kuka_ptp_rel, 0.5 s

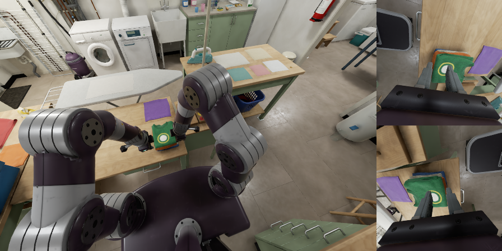R joints -22 12 30 122 -135 1 67, 367 -65 987, 26 10 -96, -96 3 -26, 35. L joints -15 -4 52 112 -159 -5 85, 363 98 988, 26 -10 -96, 96 2 26, 35. Torso joints 778. Base. Camera 3 -23 1642, 53 -16 -83, -29 -96 0

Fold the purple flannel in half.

R: PTP_REL {A1 -0.20, A2 -2.80, A3 2.76, A4 -0.17, A5 -0.02, A6 0.14, A7 0.20}
L: PTP_REL {A1 -0.80, A2 -0.31, A3 -1.06, A4 1.97, A5 -0.47, A6 0.99, A7 1.15}
SET_base({forward 83.5, left 29.3, turn_left 0.00})
